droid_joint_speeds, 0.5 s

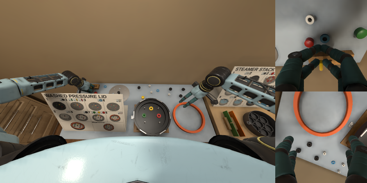R joints 32 82 -51 123 74 -78 -79, 363 -335 155, 0 0 -100, -48 88 0, 112, tips 19 -66 131, 19 66 131, -19 66 131, -19 -66 131. L joints 82 62 -120 87 80 -40 -64, 496 377 48, 23 -2 -97, 11 99 0, 0, tips 19 6 130, 19 -6 130, -19 -11 131, -19 10 131. Torso joints 856. Base. Head 0 60. Camera 120 0 679, 49 0 -87, 0 -100 0

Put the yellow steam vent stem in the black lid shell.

[0.00, 0.00, 0.00, 0.00, 0.00, 0.00, 0.00, 0.00, 0.000, 0.000, 0.000, 0.000, 0.000, 0.000, 0.000, 0.000, 0.000, 0.000, 0.000, 0.000, 0.01, 0.01, 0.01, 0.02, -0.01, -0.02, 0.00, 1.00, 0.000, 0.000, 0.000, 0.000, 0.000, 0.000, 0.000, 0.000, 0.000, 0.000, 0.000, 0.000, 0.000, 0.000, 0.000, 0.000, 0.00, 0.00]
